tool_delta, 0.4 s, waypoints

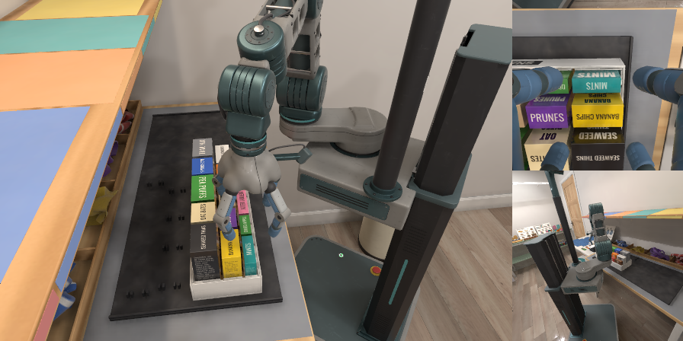R -17 501 498, -1 100 -1, -62 -1 -78, 93, tips 0 -56 157, 56 0 157, 0 56 157, -56 0 157. Base. Camera 704, -1 62 79, 100 1 0

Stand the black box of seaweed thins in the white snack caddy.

R510490500501500500499t500500500i500500500m500500500r500500500 B500500500
